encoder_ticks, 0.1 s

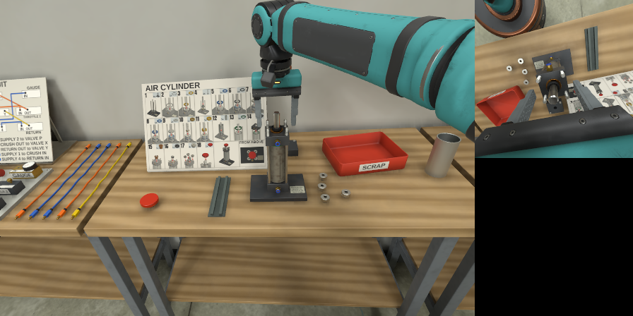R joints -15 -5 93 0 92 29, 581 139 228, 0 0 -100, 25 97 0, 74. Base. Camera -18 317 539, 83 -10 -56, -17 -98 -9
1879,1988,3105,2050,3099,2381,74,0,0,2048

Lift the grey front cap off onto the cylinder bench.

1879,1983,3147,2050,3061,2381,74,0,0,2048
